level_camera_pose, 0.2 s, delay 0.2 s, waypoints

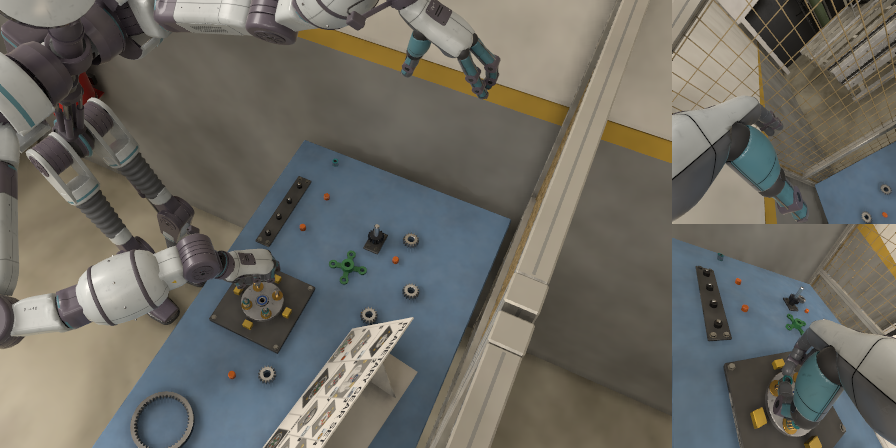R -210 1402 736, 1 100 1, 95 -1 31, 5, tips 24 39 133, 27 71 135, 9 56 79. L 187 790 820, 15 98 10, -90 10 43, 119, tips 21 14 152, 30 -130 154, 6 -130 154. Camera 1458, -1 84 54, 100 1 0
R448850434501600501595499531005t500500500i500500500m500500500 L547697455515598510410510543119t500500500i500500500m500500500

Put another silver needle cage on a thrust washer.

R448853434501600501595499532000t502506499i501494496m500499500
